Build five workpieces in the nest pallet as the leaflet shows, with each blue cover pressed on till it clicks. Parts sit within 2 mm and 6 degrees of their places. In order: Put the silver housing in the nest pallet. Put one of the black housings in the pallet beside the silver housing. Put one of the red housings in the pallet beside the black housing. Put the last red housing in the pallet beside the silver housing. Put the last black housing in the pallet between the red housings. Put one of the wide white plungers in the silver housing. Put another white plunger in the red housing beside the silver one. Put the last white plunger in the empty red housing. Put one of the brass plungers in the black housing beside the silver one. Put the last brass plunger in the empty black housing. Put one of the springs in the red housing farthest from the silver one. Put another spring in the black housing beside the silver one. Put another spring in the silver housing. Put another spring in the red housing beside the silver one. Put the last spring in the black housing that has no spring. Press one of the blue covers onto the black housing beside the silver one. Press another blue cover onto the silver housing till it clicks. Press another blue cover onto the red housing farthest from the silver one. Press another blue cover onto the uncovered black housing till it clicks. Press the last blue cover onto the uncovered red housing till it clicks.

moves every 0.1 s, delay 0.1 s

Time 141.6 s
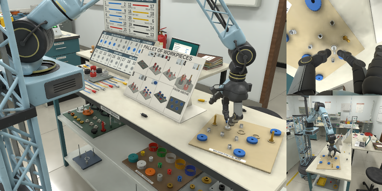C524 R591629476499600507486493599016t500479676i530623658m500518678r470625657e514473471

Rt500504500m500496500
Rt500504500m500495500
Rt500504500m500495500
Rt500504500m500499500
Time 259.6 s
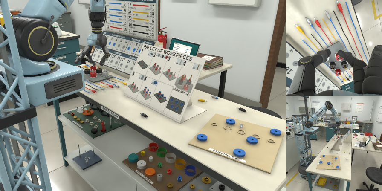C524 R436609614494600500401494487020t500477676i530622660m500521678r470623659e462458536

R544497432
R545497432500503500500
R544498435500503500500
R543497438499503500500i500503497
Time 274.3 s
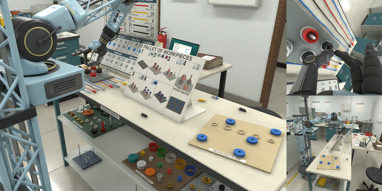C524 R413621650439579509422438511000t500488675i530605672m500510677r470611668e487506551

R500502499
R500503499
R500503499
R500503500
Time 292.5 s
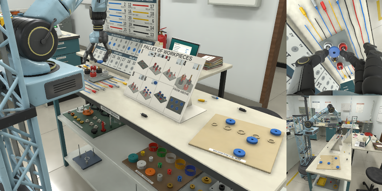C524 R434609637497600498402497480033t500471676i530597676m500528678r470597676e466472546

R488506541
R492512533
R494518524
R497520513
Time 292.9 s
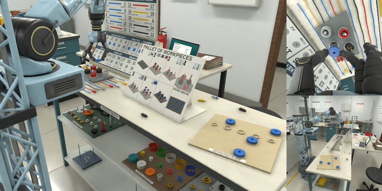C524 R430613653497600498402497480033t500471676i530597676m500528678r470597676e461484557

R499519504
R500513500
R501508499
R501503500
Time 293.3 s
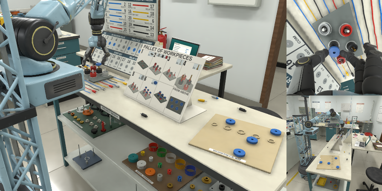C524 R429620655498600499402497480033t500471676i530597676m500528678r470597676e459490562

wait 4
R500500499
hold
R500500499
hold
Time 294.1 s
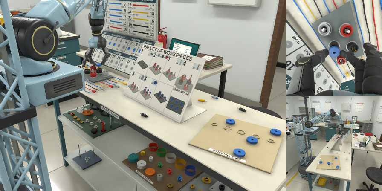C524 R429621655498600499402498480033t500471676i530597676m500528678r470597676e459490562

hold
R500500500
R500501500
R499502499
R499502499
R499503500
R500504501
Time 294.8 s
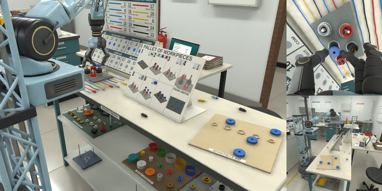C524 R429621655498600499402498480033t500471676i530597676m500528678r470597676e459490562

R500504501
R500504500
R500504499
R501504499
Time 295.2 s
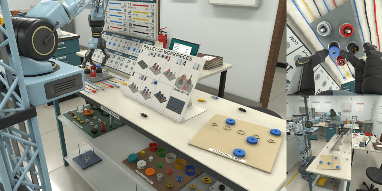C524 R429623655498600499402498480033t500471676i530597676m500528678r470597676e459491562

R501504500
R500505500
R500505500
R500504500
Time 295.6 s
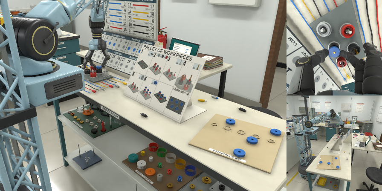C524 R429625655498600499402498480033t500471676i530597676m500528678r470597676e459492563

R500502500
hold
hold
hold
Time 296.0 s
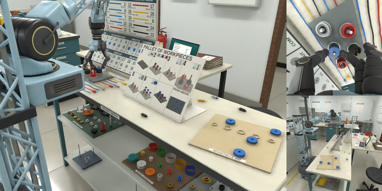C524 R429626655498600499402498480033t500471676i530597676m500528678r470597676e459493563

R500500500
R499502500
R500503500
R500503500
R500503500
hold
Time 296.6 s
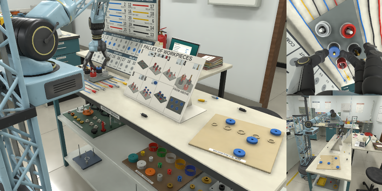C524 R429627655498600499402498480033t500471676i530597676m500528678r470597676e459494564

hold
hold
R500502500
hold
R500503500
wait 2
R500500500
hold
R499500500
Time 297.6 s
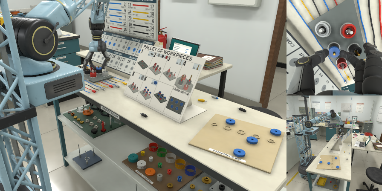C524 R429627655498600499402498480033t500471676i530597676m500528678r470597676e459494564

R499499500
hold
hold
R500498500
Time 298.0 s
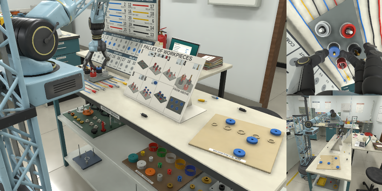C524 R429627655498600499402498480033t500471676i530597676m500527678r470597676e459493564

R500497499
hold
hold
hold
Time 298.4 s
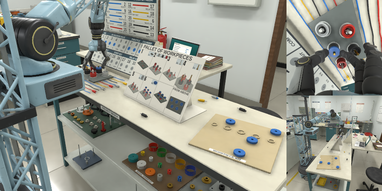C524 R429626655498600499402498480033t500471676i530597676m500528678r470597676e459493563

R500500500
R500501500
R501502500
R501502501
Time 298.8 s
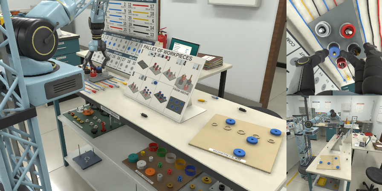C524 R429627655498600499402498480033t500471676i530597676m500528678r470597676e459493563

hold
hold
hold
Rt500503500m500495499
Rt500499500m500499500
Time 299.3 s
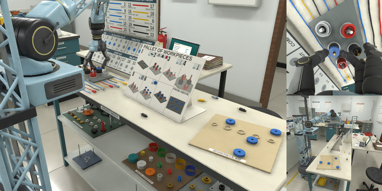C524 R429627655498600499402498480033t500471676i530597676m500528678r470597676e459494564

Rm500501500
hold
Rt500499500m500501500
Rm500501500
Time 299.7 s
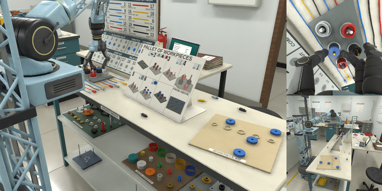C524 R429627655498600499402498480036t500469676i530597676m500529678r470597676e459494564

Rt500494500i500502499m500505500r500502499
Rt500493500i500514492m500506500r500514492
Rt500494500i500520487m500505500r500517490
Rt500497500i500520487m500502500r500516490
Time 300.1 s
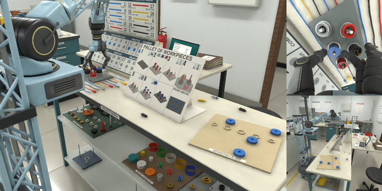C524 R429627655498600499402498480045t500464676i530604672m500534678r470604672e459494564

Ri500514490r500513491
Ri500509492r500510492
Rr500508493
Ri500503497
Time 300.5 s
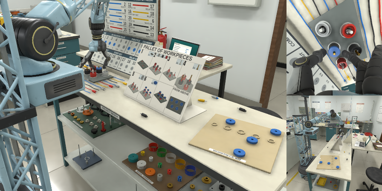C524 R429627655498600499402498480048t500463676i530621660m500535678r470619662e459494564

Ri500505496r500505496
Ri500505496
Ri500505496r500505496
R500498499r500502498
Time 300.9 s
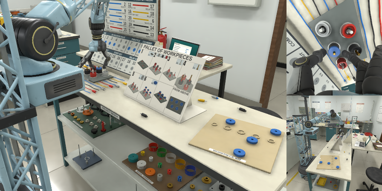C524 R429627655498600499402498480048t500463676i530623658m500535678r470623658e459494564

R500496499
R501491500r500501499
R501485500
R501478499
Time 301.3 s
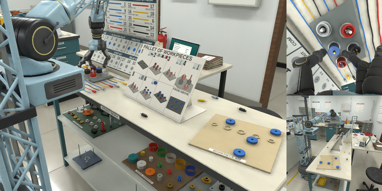C524 R429625655498600499402498480048t500463676i530625657m500535678r470623659e459492563

R501473495
R504472486
R508475473
R513481461
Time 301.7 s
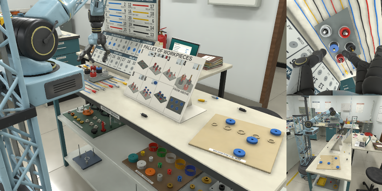C524 R430615652498600500402498480048t500463676i530625657m500535678r470623658e460485559

R518489450
R521494441500501500500
R522495435500502500500
R522494430499502501500e516465456
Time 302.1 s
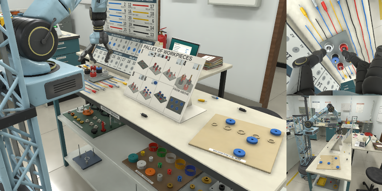C524 R437610630498600501402498481048t500463676i530625657m500535678r470624658e465470545

R523495426499502501500e515467453
R526496424499503500500e512468452
R529498423499503500500e509470451
R533499424498503500500
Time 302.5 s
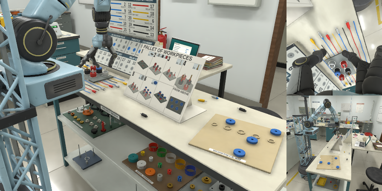C524 R447608599498600501401499484048t500463676i530625657m500535678r470624658e470455525

R538501423498503501500
R539500427499503501500
R540499432499503500500
R541499437499504500500
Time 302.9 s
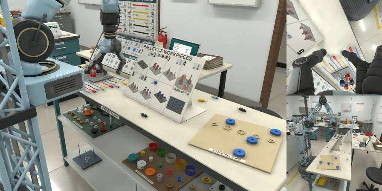C524 R461608571498600501401498488048t500463676i530625657m500535678r470624658e473444504

R544503438499504500500
R549505438499504500500e507493461
R554503439499504500500e498491470
R554500443499503500500m500501500e492490478
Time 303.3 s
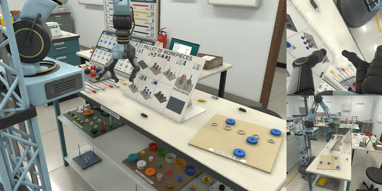C524 R482609541497600501400497494048t500463676i530625657m500535678r470624658e476440486

R552499448499503499500e499495476
R550500452499503499500e508500470
R549499452499504499500e511502466
R548497453500504499500e510503465
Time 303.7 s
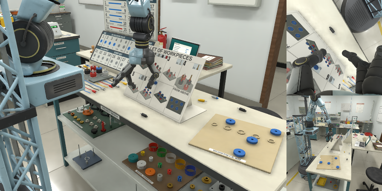C524 R504609519497600500400497498049t500463676i530625657m500535678r470624658e477438474

R550496452500503499500
R555498447499503500500
R559501444499503500500
R559503444500504499500
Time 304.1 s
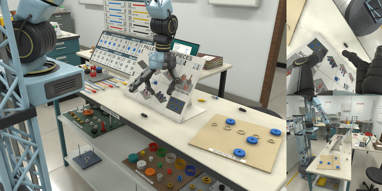C524 R522608501497600501400497502049t500463676i530625657m500536678r470624658e482440457

R558503444500504499500
R559503441499503499500
R560503439499503499500
R559503439499503499500
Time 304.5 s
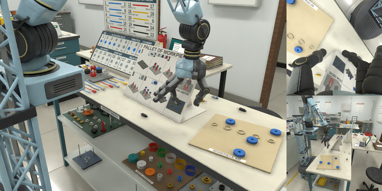C524 R550609474497600501400497507049t500463676i530625657m500536678r470624658e489447440

R556503441500503499500
R552503443500503499500
R548503447
R544503453499502498500
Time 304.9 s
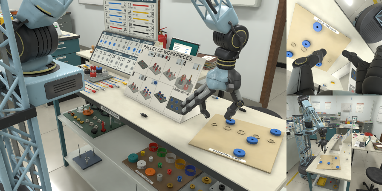C524 R571610452497600501401497511049t500463676i530625657m500536678r470624658e496458425

R536510462
R526522472
R515531483
R507534493
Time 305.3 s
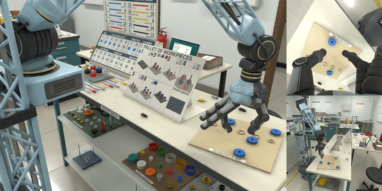C524 R587616434498600501401498513049t500463676i530625657m500536678r470624658e502469416

R501531499
R499525502
R499518502
R499511500
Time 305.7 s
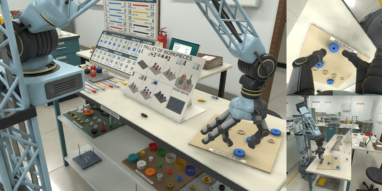C524 R587628433498600501401498513049t500463676i530625657m500536678r470624658e507477415

R499506500
hold
hold
hold
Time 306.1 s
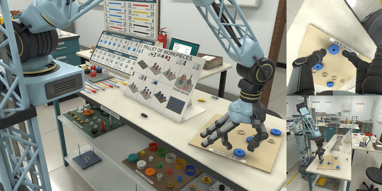C524 R587631433499600500401499513049t500463676i530625657m500536678r470624658e509479415

hold
R500500499
R500501499
R500503499
R500504500
R500504500
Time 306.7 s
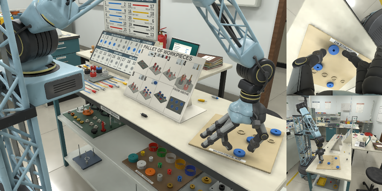C524 R587631432499600500401499513049t500463676i530625657m500536678r470624658e509479415

R500504500
R500506501
R500506501
R500505501
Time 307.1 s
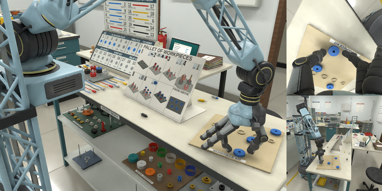C524 R587633432499600500401499513049t500463676i530625657m500536678r470624658e510481415

R500503500
R500502500
hold
hold
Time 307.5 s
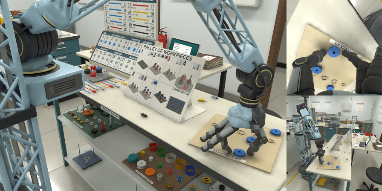C524 R587635432499600500401499513049t500463676i530625657m500536678r470624658e510482415

R500500501
R501501501t500502500m500498500r500501499
Rt500506500m500495500
Rt500509500m500491500
Rt500511500m500489500
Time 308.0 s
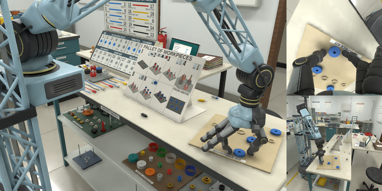C524 R588635433499600500401499513046t500464676i530625657m500534678r470623659e511482415

Rt500508500m500493500
Rt500503499i500498502m500496499r500501499
Rt500506498i500494505m500491497r500497503
Ri500493506r500492506
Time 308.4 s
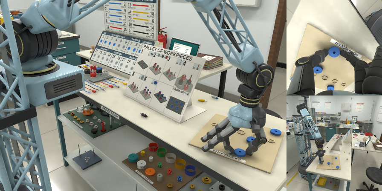C524 R588635433499600500401499513036t500469677i530625657m500528679r470623659e510482415

Rt500508498i500493506m500490497r500490508
Ri500492506
Ri500492506r500492505
Ri500492506r500495504
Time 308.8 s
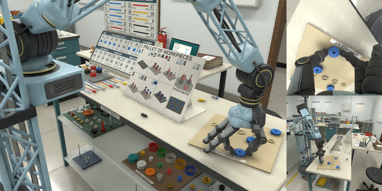C524 R588635433499600500401499513035t500469676i530617664m500527678r470614666e510482415

Ri500492505r500496503
Ri500493505r500494504
R499498500i500497502r500497502
R499495501i500497502r500499500
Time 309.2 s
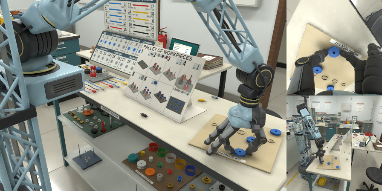C524 R588635433499600500401499513035t500469676i530607671m500527678r470608670e510482415

R499489500i500501499r500501499
R499483499r500499500
R500475499r500496502
R500469501
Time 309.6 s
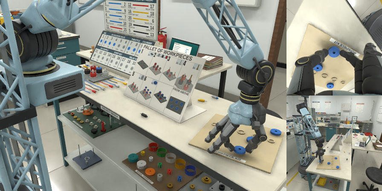C524 R587631433499600500401499513034t500469676i530603673m500527678r470606671e509479415

R499463503r500495503
R495460507
R485465519500499501500
R473474531
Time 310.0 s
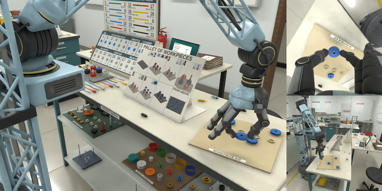C524 R587616434499600500401499513034t500469676i530603673m500527678r470601674e503470416

R463485543500499501500
R456492549500498501500
R452496553500497501500
R450497556
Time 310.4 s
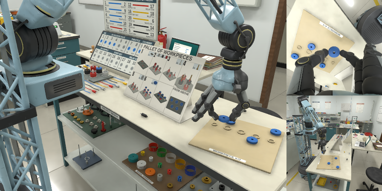C524 R575609447499600500401499511034t500469676i530603673m500527678r470599675e496458425

R449496556501497501500
R447495555501497501500
R447496554500497501500
R447499554500497501500
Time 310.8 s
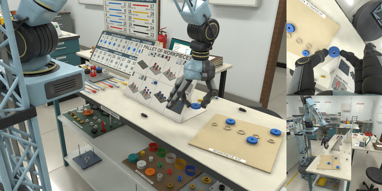C524 R551607473499600500400499507034t500469676i530603673m500527678r470599675e489448438

R447501555500496501500
R447501554501496501500
R448501554501496501500
R449501554500496501500
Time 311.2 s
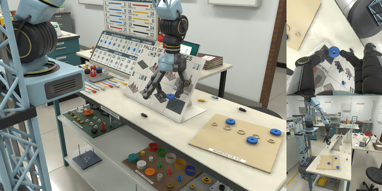C524 R529607496499600500400499502034t500470676i530603673m500527678r470599675e483441453

R449501553500496501500
R448501552501497501500
R447501548501497501500
R449500547500496500500
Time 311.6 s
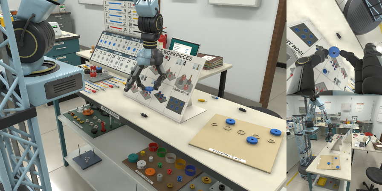C524 R507608518498600500400498497034t500470676i530603673m500527678r470599675e478438470

R450500547500496500500
R450500549501497501500
R453499551501497501500
R456498556500497501500
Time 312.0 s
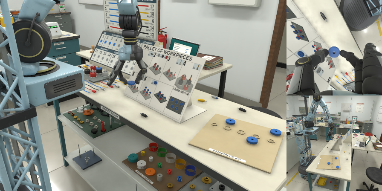C524 R486608538499600500400499492034t500470676i530603673m500527678r470599675e471437486

R457499559500496501500
R457501559501496501500
R458502560501497501500
R462502564500497500500
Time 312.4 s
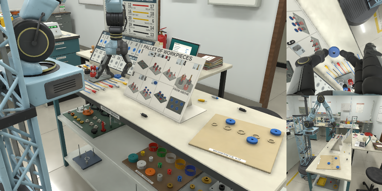C524 R468608562498600499401498487034t500470676i530603673m500527678r470599675e467440502

R467502569500497500500
R470502571501497500500
R474501571501497500500
R478500570
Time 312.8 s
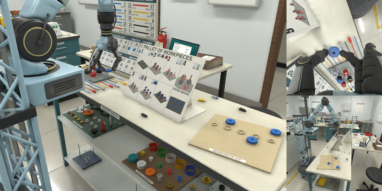C524 R453609590498600499401498483034t500470676i530603673m500527678r470599675e464448521

R483500567501498500500
R486501561
R487502555
R489502550501499500500m500491498
